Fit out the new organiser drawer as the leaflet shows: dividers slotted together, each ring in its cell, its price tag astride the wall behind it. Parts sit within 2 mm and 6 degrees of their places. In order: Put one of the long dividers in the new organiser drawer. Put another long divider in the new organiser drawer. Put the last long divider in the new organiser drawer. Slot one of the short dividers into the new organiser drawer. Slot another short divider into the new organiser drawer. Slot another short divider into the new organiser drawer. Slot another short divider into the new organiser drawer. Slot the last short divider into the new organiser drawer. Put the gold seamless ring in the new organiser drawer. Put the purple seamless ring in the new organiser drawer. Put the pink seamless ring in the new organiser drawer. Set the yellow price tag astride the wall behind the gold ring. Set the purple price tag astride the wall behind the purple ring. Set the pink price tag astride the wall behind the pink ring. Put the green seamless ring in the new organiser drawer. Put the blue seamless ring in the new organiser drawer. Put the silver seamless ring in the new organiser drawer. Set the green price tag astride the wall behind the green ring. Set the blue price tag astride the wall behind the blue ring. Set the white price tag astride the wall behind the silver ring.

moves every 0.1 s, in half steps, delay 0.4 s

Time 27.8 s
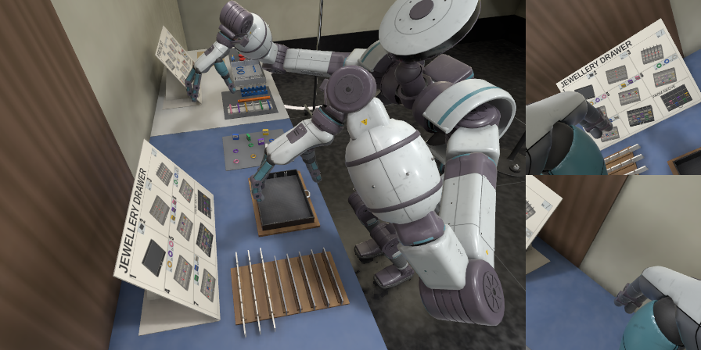C542 R448624499500600500404500471119t521487652i530630654m506630655e507635594 L507620376500600500596500528120t521514652i530370654m506370654e588644321

hold
B495501500
B483502500
B466504500
B452506500
B443508500
B443508500
B449507500
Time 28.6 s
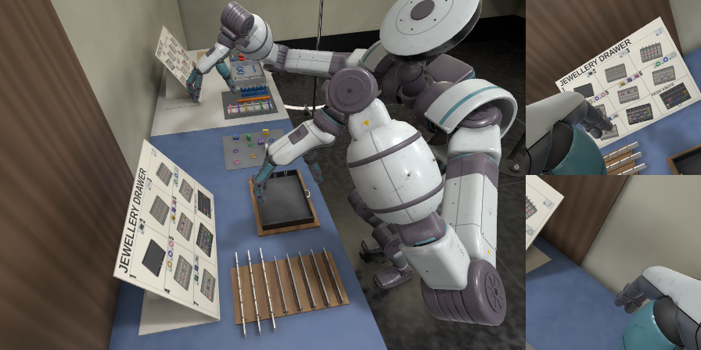C542 R450625499501600500404501471119t521487652i530630654m506630655e509635595 L510621376501600500596499528120t521514652i530370654m506370654e590644322

B463505500
B480502500
hold
hold
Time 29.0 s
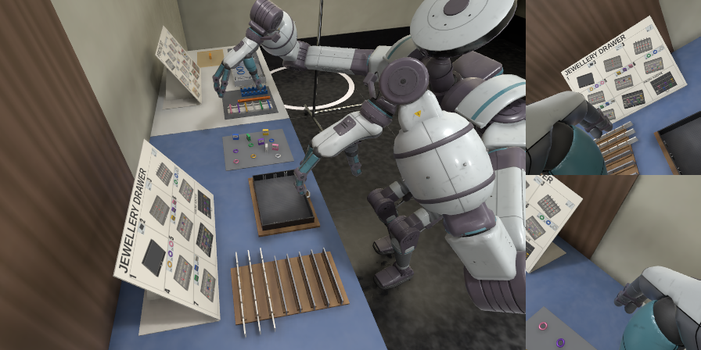C542 R475623503500600500404500471119t521487652i530630654m506630655e530635598 L534619380500600500596500528120t521514652i530370654m506370654e611644325

hold
hold
hold
hold
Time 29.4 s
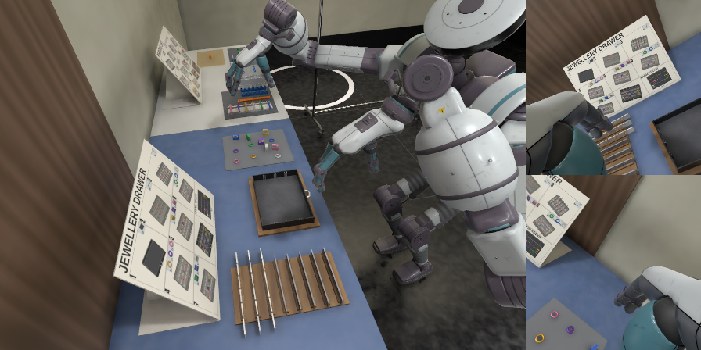C542 R482623504499600500404499471119t521486652i530630654m506630655e541635600 L541619381499600500596501529120t521514652i530370654m506370654e622644327

hold
hold
hold
hold
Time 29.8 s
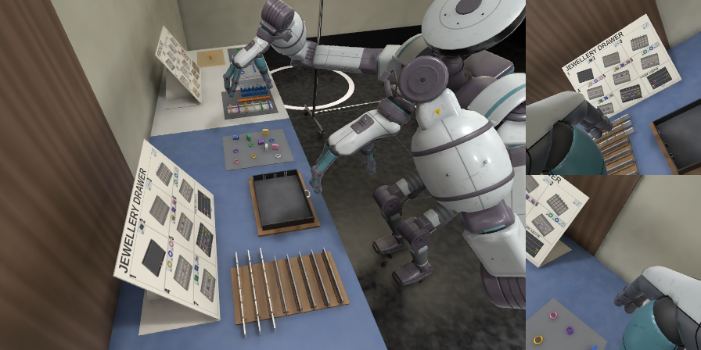C542 R481623504500600500404500471119t521486652i530630654m506630655e540635600 L541619381500600500596500529120t521514652i530370654m506370654e621644327

L480514487500502500500t500498501i500502501m500502500e522486488
L455530472t500495501i500505501m500506500e540472477
L433544455500504500500t500492501i500508501m500509500e554462471
L421550444t500490501i500509500m500510500e540474480
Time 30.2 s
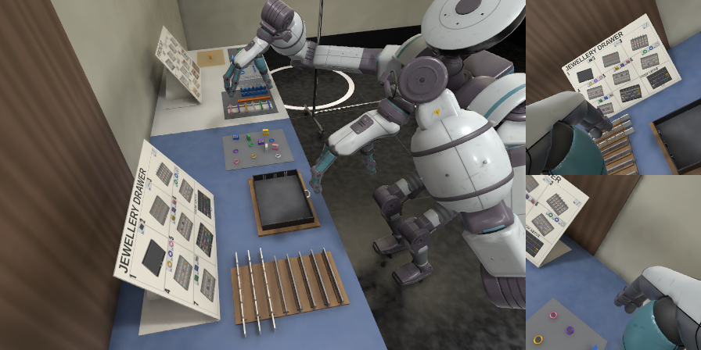C542 R481624504500600500404500471119t521486652i530630654m506630655e540635600 L540620381500600500596500528120t521514652i530370654m506370654e621644327

L414556440501504501500t500490500i500510500m500510500e518500492
L413560442501506501500t500490500i500510500m500510500e497522503
L411560443500506503500t500490500i500510500m500511500e486526509
L411558440500506503500t500489500i500510500m500511500
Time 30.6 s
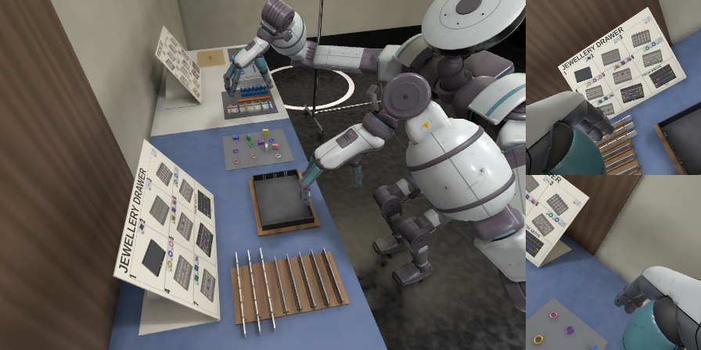C542 R481624504500600500404500471119t521487652i530630654m506630655e540635600 L531626375501600500596499527109t522507653i530378655m506377654e627639323

L411556440t500489500i500510500m500511500
L411558440500504503500t500490500i500511500m500511500e467534521
L410558442497506503500t500490500i500511500m500511500
L410560442497506503500t500491500i500511500m500511500
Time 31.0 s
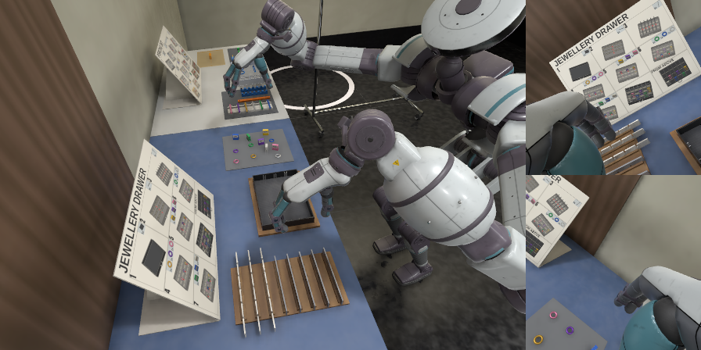C542 R481624504500600500404500471119t521486652i530630654m506630655e540635600 L514637363501600500597499523083t522494653i530391655m506391654e627640323

L411558443497504503500t500491500i500511500m500511500
L415558444500504503500t500491500i500511500m500510500
L424558450499504501500t500490500i500511500m500510500
L437560456497504503500t500490500i500510500m500511500
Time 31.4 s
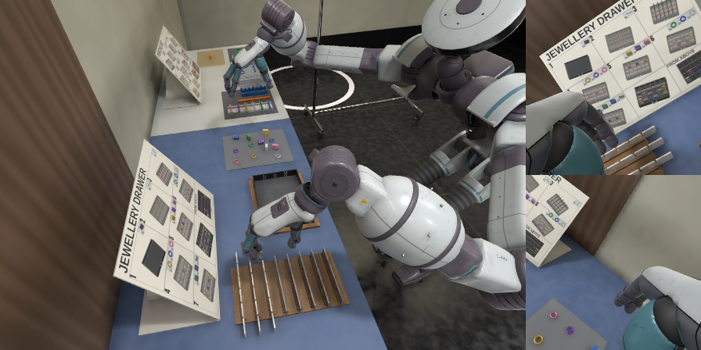C542 R481624504500600500404500471119t521486652i530630654m506630655e540635600 L496648351501600501598499519056t522481653i530405655m506405654e620646327

L461554475t500489500m500505500
L483546489t500490500i500505500m500505500
L496526499t500497499i500505499m500503499
Lt501487495i500512496m500508497
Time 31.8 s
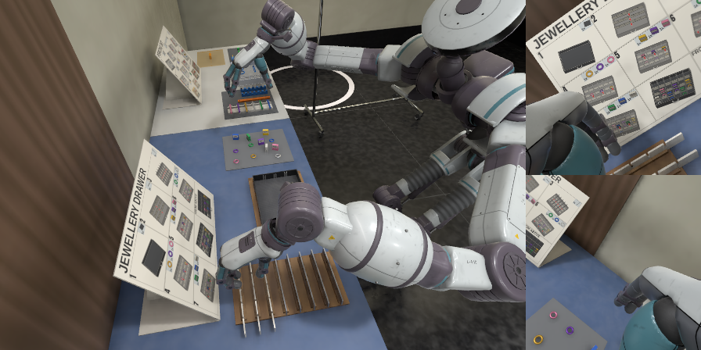C542 R481624504500600500404500471119t521486652i530630654m506630655e540635600 L480660340501600501599498516030t522469654i530419655m506418655e611649333

Lt500498500i500501500m500502500
Lt500492498i500504499m500501500
Lt501486496i500508497m500503499
L499506501t499504501i500496501m500499501
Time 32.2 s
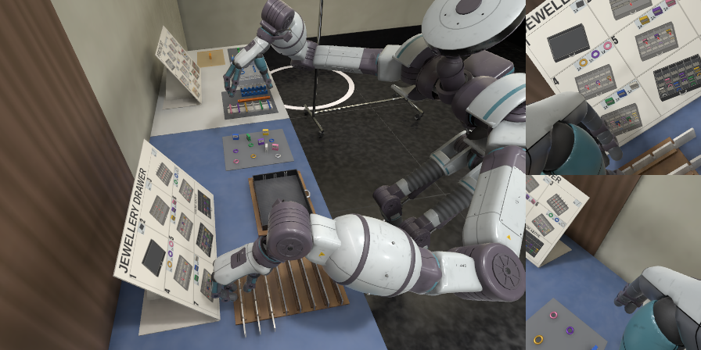C542 R481624504500600500404500471119t521486652i530630654m506630655e540635600 L476668337500600500599500516013t522459653i530427654m506425654e609652335

L497518503
L496528504e503506500
L496530502
L499524499m500499500
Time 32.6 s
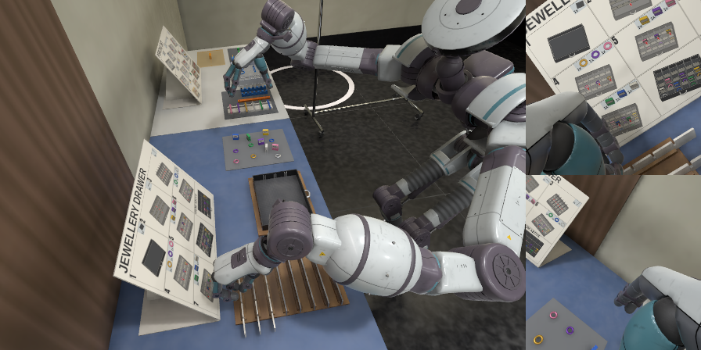C542 R481624504500600500404500471119t521486652i530630654m506630655e540635600 L476668337500600500599500516000t522448650i530434652m506429653e609652335

L500522500
L500514500
hold
hold
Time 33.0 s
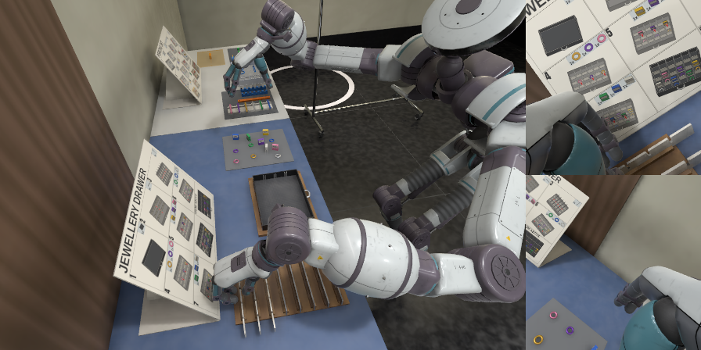C542 R481624504500600500404500471119t521486652i530630654m506630655e540635600 L476673338500600500599500516011t521458653i530426655m506427655e610653335

hold
Lt500497500i500504500m500504500
Lt500496500i500505500m500505500
Li500506500m500505500
Lt500496501i500506500m500505500
Li500505500m500505500
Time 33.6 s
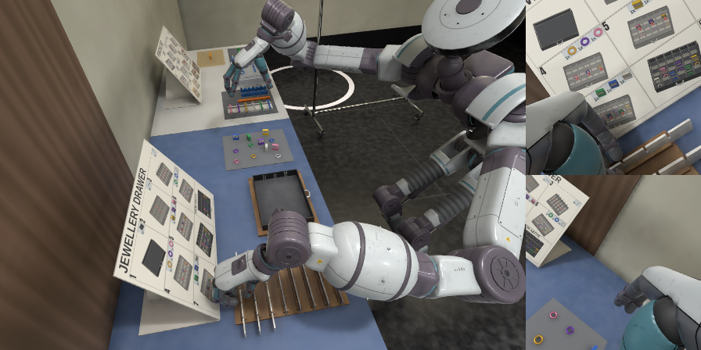C542 R481624504500600500404500471119t521486652i530630654m506630655e540635600 L476675338500600500599500516012t521458653i530426655m506426655e610655335

Lt501500500i500502500m500501500
L500502500t501495497i500503498m500501498
Lt501489496i500506497m500502498
Lt501487495i500508496m500503498
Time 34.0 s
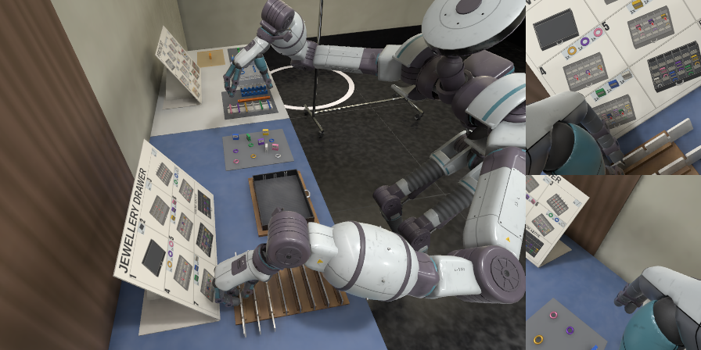C542 R481624504500600500404500471119t521486652i530630654m506630655e540635600 L476675338500600500599500516002t521454653i530432655m506432655e610655335

Lt501488496
L500488500i499508497
L500468500m500504498
L506450511
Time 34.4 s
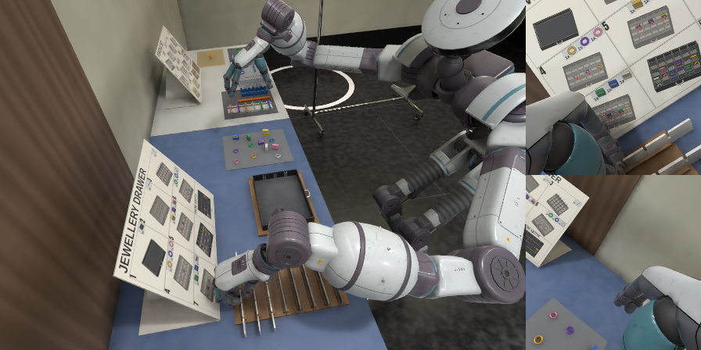C542 R481624504500600500404500471119t521486652i530630654m506630655e540635600 L476675338500600500599500516000t522453653i530434654m506433654e610655335

L514446529
L526456554
L537474578499500501500
L548490596e525510488
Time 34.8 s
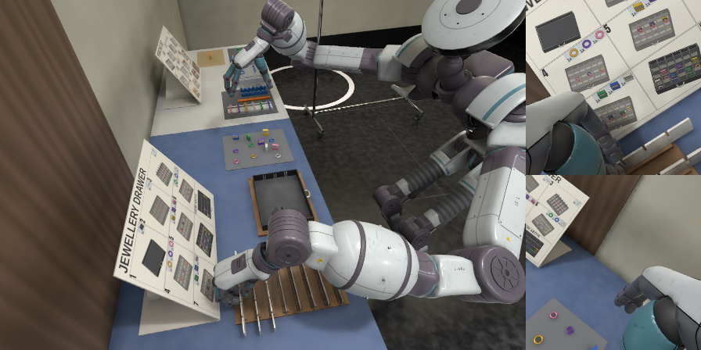C542 R481624504500600500404500471119t521487652i530630654m506630655e540635600 L476673338500600500599500516000t521452652i530434654m506433654e610654335

L551498604499500501500e524510489
L553498605
L553502605500500500500
L554500604500500500500
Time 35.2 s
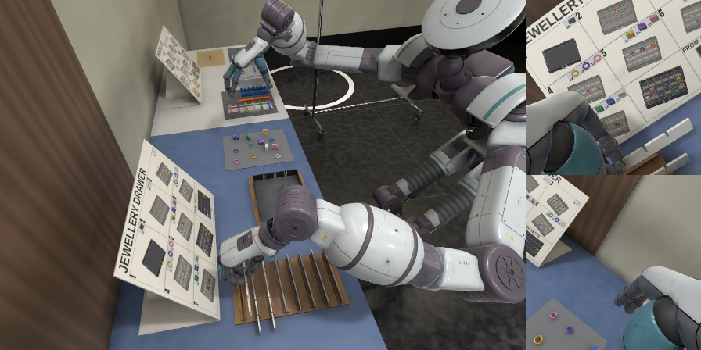C542 R481624504500600500404500471119t521487652i530630654m506630655e540635600 L480664347499600499599501516000t521452652i529434654m505433654e611653334

L553502602500500500500
L551502604500500500500
L553504605500500500500e485506511
L553502608
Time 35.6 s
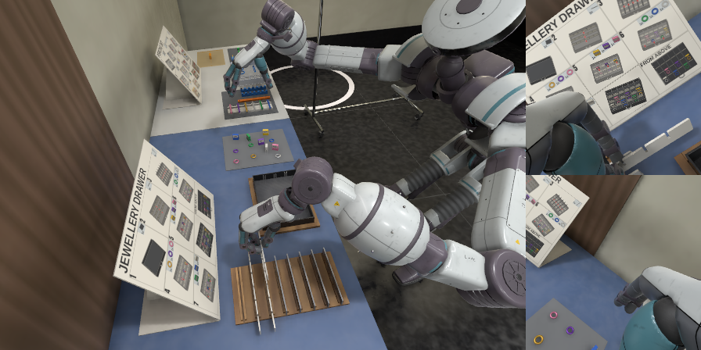C542 R481624504500600500404500471119t521486652i530630654m506630655e540635600 L490663368497600498599503516000t521452652i529434654m505433654e615655333

L553500605499500501500
L550500603
L548504596
L537506578499502499500
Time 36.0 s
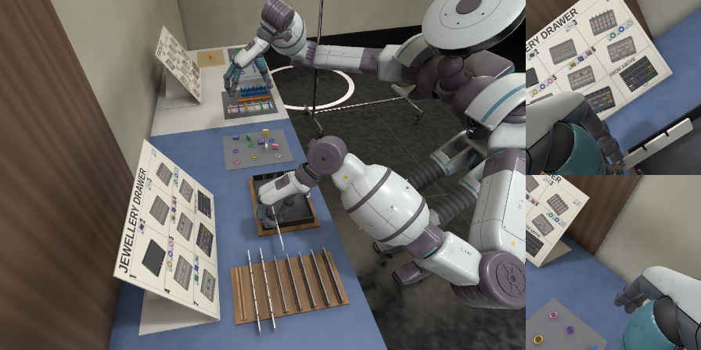C542 R481624504500600500404500471119t521486652i530630654m506630655e540635600 L501664389496600497599505516000t521452652i529434654m505433654e614658334

L525510553
L513510528
L506506511
hold
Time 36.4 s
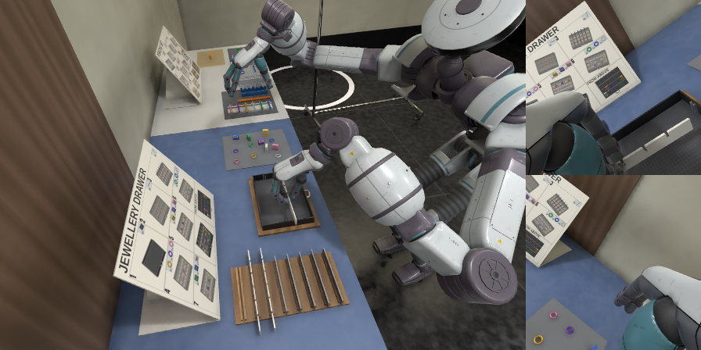C542 R481624504500600500404500471119t521486652i530630654m506630655e540635600 L510664410494600496598506517000t521452652i529434654m505433654e609661338

L500500500
hold
hold
L501504499501500501500
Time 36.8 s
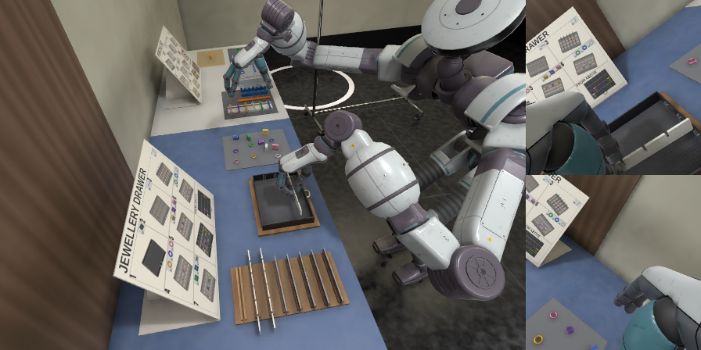C542 R481624504500600500404500471119t521487652i530630654m506630655e540635600 L514666417495600495599506516000t521452652i529434654m505433654e606662340

L503508497503502503500
L503512497503502503500
L501512499t500489496m501503499e511502494
L499510504
L497506506
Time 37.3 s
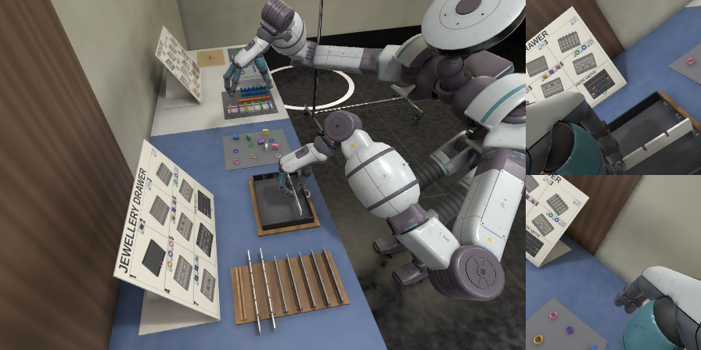C542 R481624504500600500404500471119t521486652i530630654m506630655e540635600 L514666417495600496599506516000t521452652i529434654m505433654e606663340

L499506504501500501500
L500508500504500501500
L501510496504500501500
L501512496504500501500
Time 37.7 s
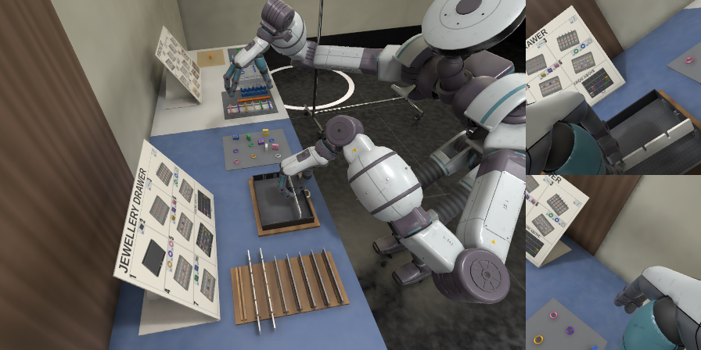C542 R481624504500600500404500471119t521487652i530630654m506630655e540635600 L514668417493600497599507515000t521452652i529434654m506433654e608663339

hold
hold
hold
L500496500
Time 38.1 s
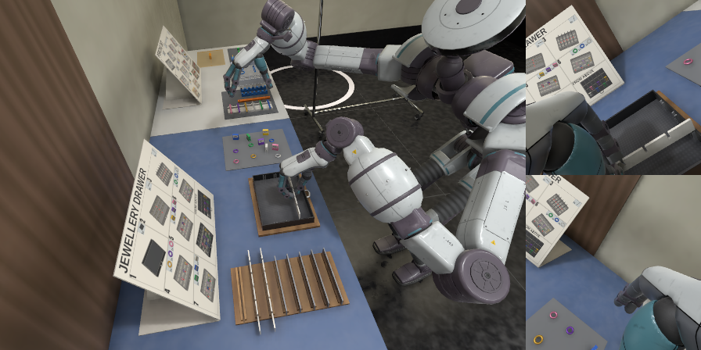C542 R481624504500600500404500471119t521487652i530630654m506630655e540635600 L514669418492600499599508515000t521452652i529434654m506433654e609665339

L500486500
L500480500
L500480500
L500486500
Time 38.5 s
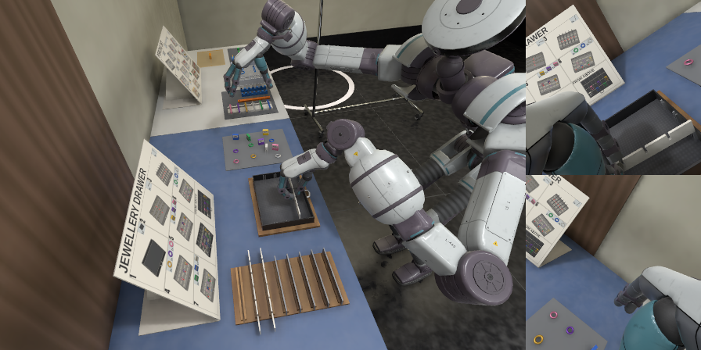C542 R481624504500600500404500471119t521487652i530630654m506630655e540635600 L514669417492600500599508515000t521452652i529434654m506433654e610665339

hold
L500500500
hold
hold
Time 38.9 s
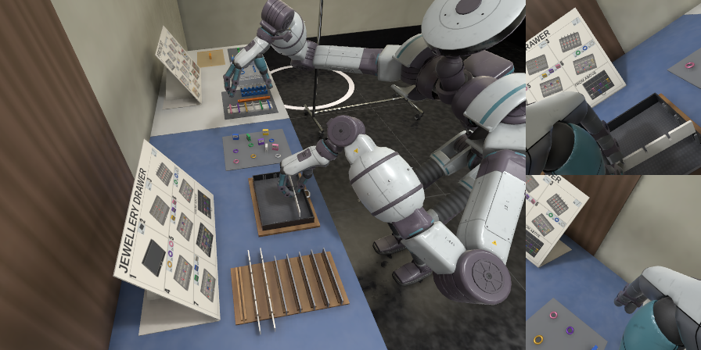C542 R481624504500600500404500471119t521487652i530630654m506630655e540635600 L514666417492600500599508515000t521452652i529434654m506433654e609664339

L501504499496496502500
L501508499494492503500
L501512499494492503500
L500512500
L500510503
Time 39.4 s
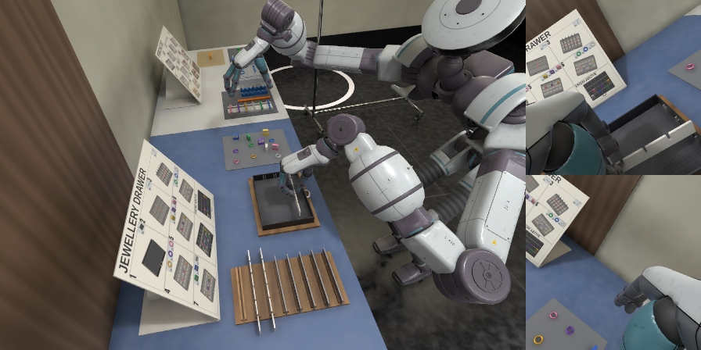C542 R481624504500600500404500471119t521486652i530630654m506630655e540635600 L514666417492600500599508515000t521452652i529434654m506433654e609664339

L500506506
L499506504501502499500
L499508501503502500500
L500510497506500500500
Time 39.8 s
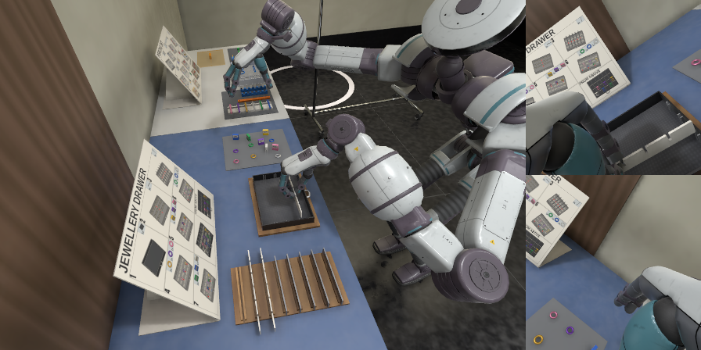C542 R481624504500600500404500471119t521486652i530630654m506630655e540635600 L514668417491599497598510519000t521452652i529434654m506433654e609664340

L500510497
L500506497504500501500
L500502500501500501500
hold
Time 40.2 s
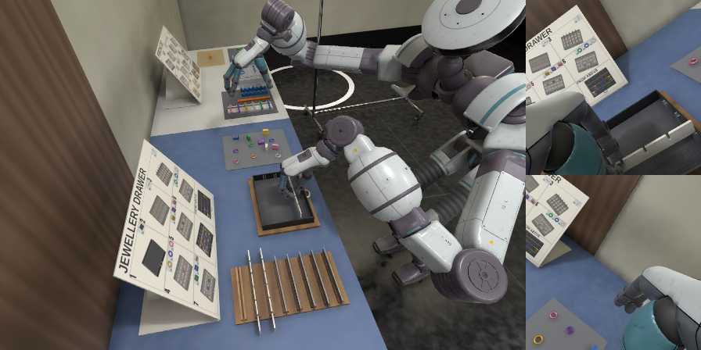C542 R481624504500600500404500471119t521486652i530630654m506630655e540635600 L514669418491600497598509518000t521452652i529434654m506433654e609665340

hold
hold
L500510500
L500518500e507502495
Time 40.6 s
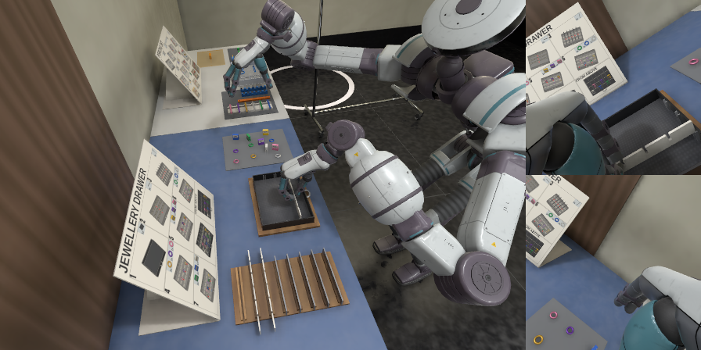C542 R481624504500600500404500471119t521487652i530630654m506630655e540635600 L514670417490600500598509519000t521452652i529434654m506433654e611667339

L500522500
L500518500t502489497m500504498
L500514500
L500508500
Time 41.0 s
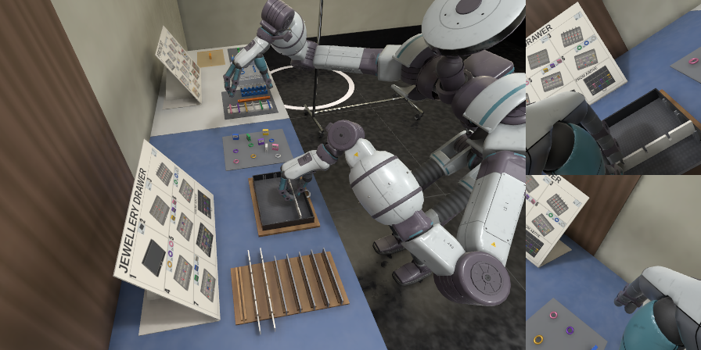C542 R481624504500600500404500471119t521486652i530630654m506630655e540635600 L514672417490600500598510519000t521452652i529434654m506433654e611667339

hold
hold
Lt501495498i500504498m500502499
Lt500501500i500501500m500501500
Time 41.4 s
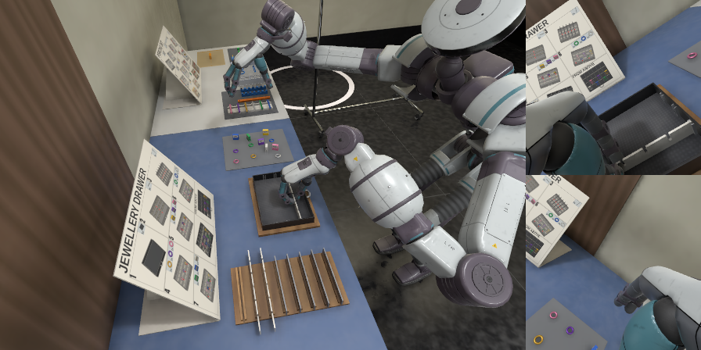C542 R481624504500600500404500471119t521486652i530630654m506630655e540635600 L514675417490600500598510519000t521452652i529434654m506433654e612668339

Li500499500m500499500
hold
Lt500501500i500499500m500498500
Li500499500
Lt500504500i500496500m500496500
Lm500497500
Lt500502500i500496500m500497500
Li500497500m500498500
L500488497
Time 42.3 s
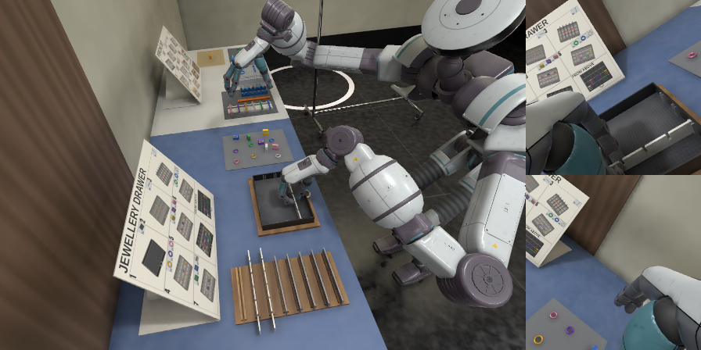C542 R481624504500600500404500471119t521486652i530630654m506630655e540635600 L514675417490600500598509519004t521455653i530432654m506431654e612668339

L498466493
L489456474499500499500
L476464443500500497500
L464480412500500497500
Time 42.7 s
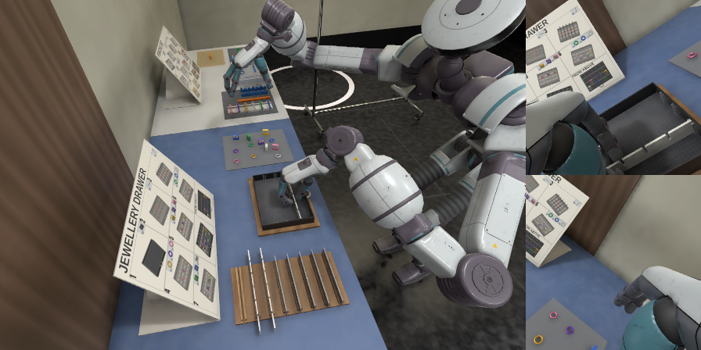C542 R481624504500600500404500471119t521486652i530630654m506630655e540635600 L514675417490600500598509519011t521458653i530427654m506427654e612668339

L459492397501502496500e535478470
L457498393e536480473
L456500392500500497500e530480476
L456502392500500497500
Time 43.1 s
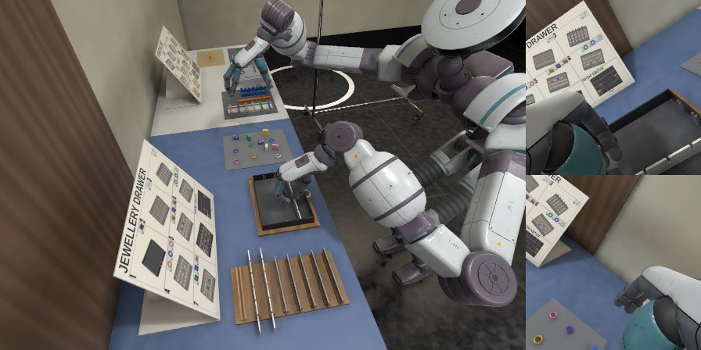C542 R481624504500600500404500471119t521487652i530630654m506630655e540635600 L511668410491600500598508519011t521458653i530427654m506427654e612664338

L454500390500502497500
L454498390500502497500
L457500390
L457500390499500499500
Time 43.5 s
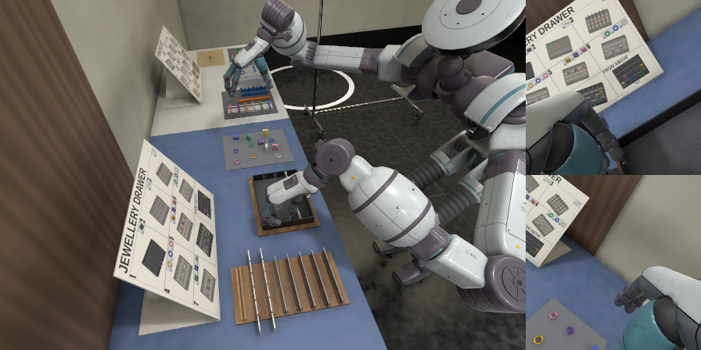C542 R481624504500600500404500471119t521486652i530630654m506630655e540635600 L503667388495600500598505518011t521458653i530427654m506426654e618660332

L457500393500500497500e496480496
L459498397
L460498404499500499500
L468500419499500499500
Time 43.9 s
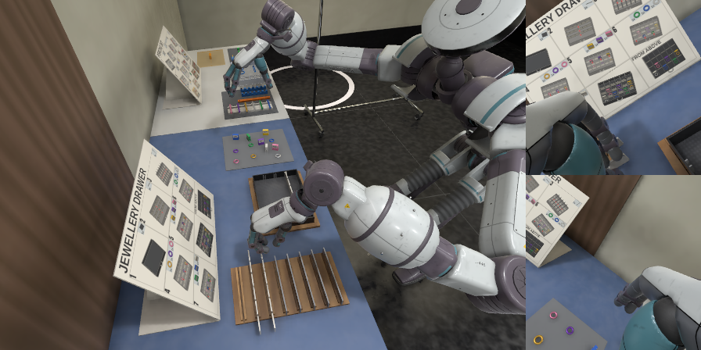C542 R481624504500600500404500471119t521487652i530630654m506630655e540635600 L494667366497600500599503517011t521458653i530427654m506426654e620658330

L475500442
L484500467
hold
L499500499
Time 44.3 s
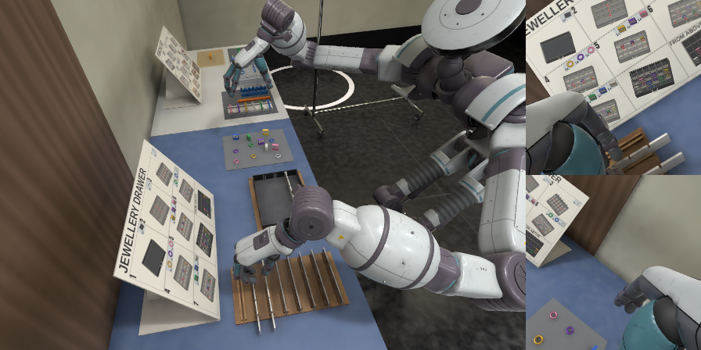C542 R481624504500600500404500471119t521486652i530630654m506630655e540635600 L487667346500600501599500516011t521458653i530427654m506426654e618654330

hold
hold
L503514500500502500500
L504526498
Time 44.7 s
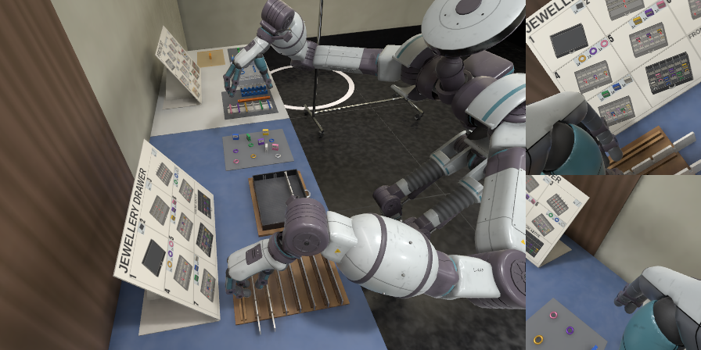C542 R481624504500600500404500471119t521486652i530630654m506630655e540635600 L484667339500600501599500516011t521458653i530427654m506426654e616653331

L503532497
L500528497
L501526499
L500520500
L500510500
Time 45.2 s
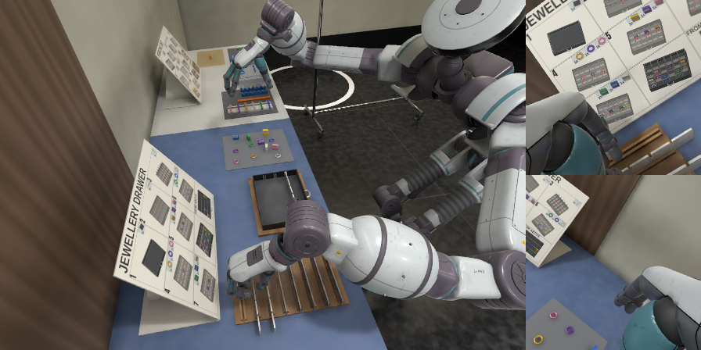C542 R481624504500600500404500471119t521486652i530630654m506630655e540635600 L485670339500600500599500516011t521458653i530427654m506426654e617654331

hold
L500500500
hold
hold
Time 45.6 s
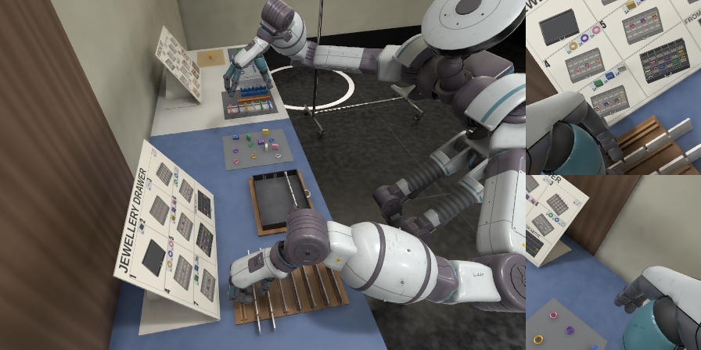C542 R481624504500600500404500471119t521487652i530630654m506630655e540635600 L485675339500600500599500516011t521458653i530427654m506426654e618656331

Lt501498500i500503500m500503500
Lt501496500i500504500m500505500
Li500505500m500505500
Lt500497501i500505500m500505500
Lt500497501i500505500m500505500
Lt500499500
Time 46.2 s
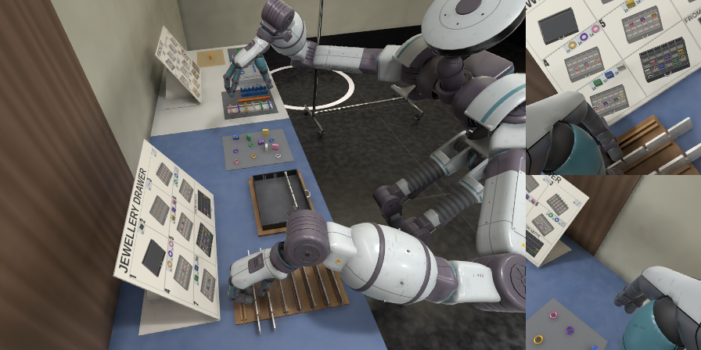C542 R481624504500600500404500471119t521486652i530630654m506630655e540635600 L485675339500600500599500516010t521457653i530427654m506427654e618657331

L500490500t500496498i500502499m500501499
L500470500t501491496i500505497m500502498
L502450513t501486495i500507497m500503498e491474498
L510444534t501488496
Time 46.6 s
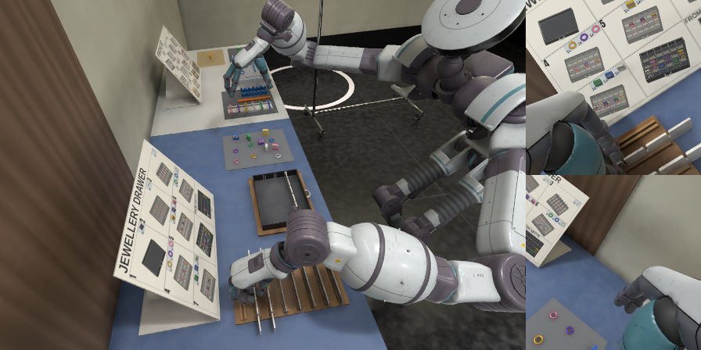C542 R481624504500600500404500471119t521486652i530630654m506630655e540635600 L484675339500600500599500516001t521454654i530433655m506433655e618656331

L518458563499500501500
L527476589m501504498
L530492606499500501500
L533498612499500501500
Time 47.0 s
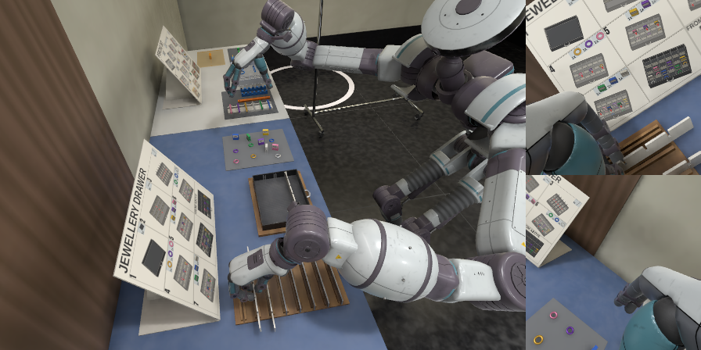C542 R481624504500600500404500471119t521487652i530630654m506630655e540635600 L485670339500600500599500516000t522453652i530434654m506433654e617654331

L533500615499500501500e495510506
L533502615499500501500e486508509
L532500613e479510514
L532500613499500501500e474512520
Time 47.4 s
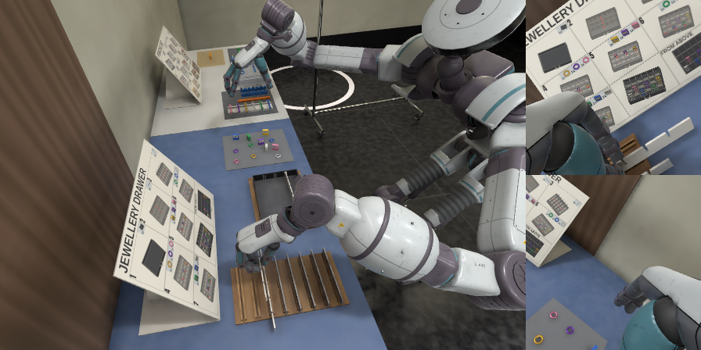C542 R481624504500600500404500471119t521487652i530630654m506630655e540635600 L489664356498600499599502516000t522452652i530434654m506433654e618654331

L532500613e468512523
L533502617499502501500e464512527
L533504615e460512529
L530502606499500501500
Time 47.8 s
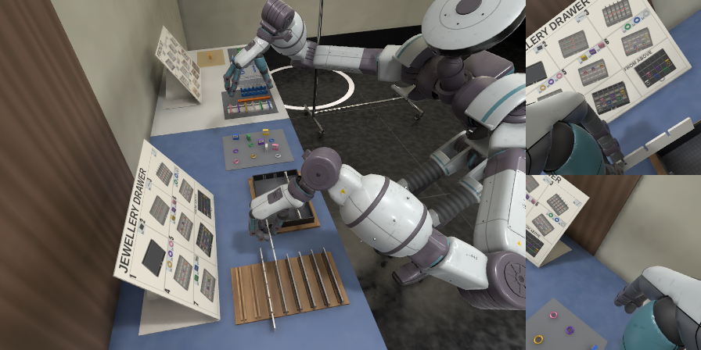C542 R481624504500600500404500471119t521486652i530630654m506630655e540635600 L495664379496600498599504516000t522452652i530434654m506433654e616656332

L525506585
L517508559500500500500
L510510531
L505508513
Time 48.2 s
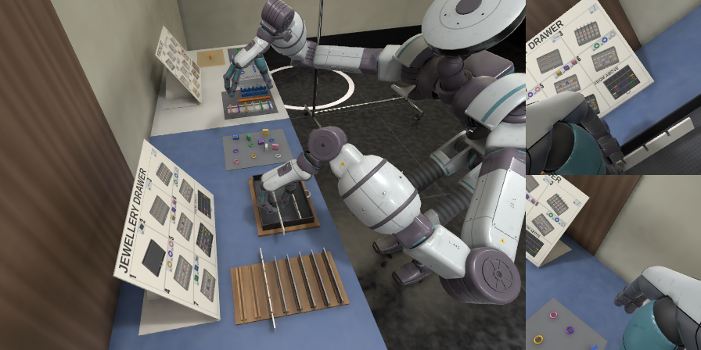C542 R481624504500600500404500471119t521486652i530630654m506630655e540635600 L502664402494600497599506515000t522452652i530434654m506433654e609659337

hold
hold
hold
L499502499
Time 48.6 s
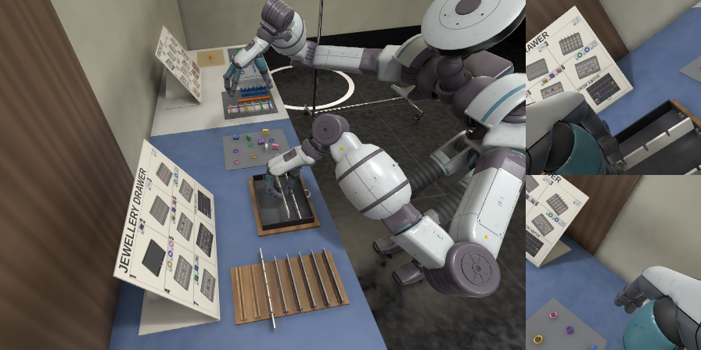C542 R481624504500600500404500471119t521487652i530630654m506630655e540635600 L505666415494600496599507516000t522452652i530434654m506433654e604661342

L499506499500502503500
L499510499
L500510500
L497508503
L497506506
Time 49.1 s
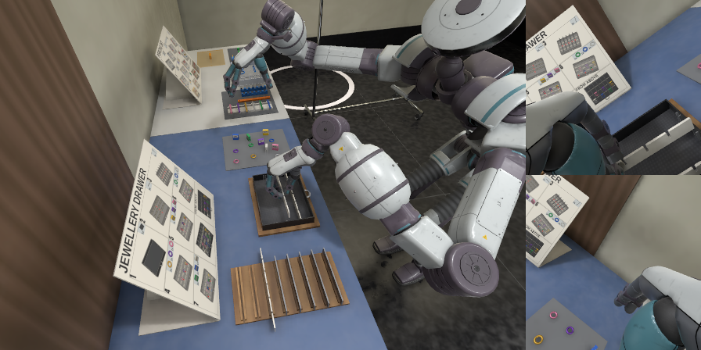C542 R481624504500600500404500471119t521486652i530630654m506630655e540635600 L505666415494600496599506516000t522452652i530434654m506433654e603661342

L499506504
L500508500504500501500
L501510499
L501510499506500500500
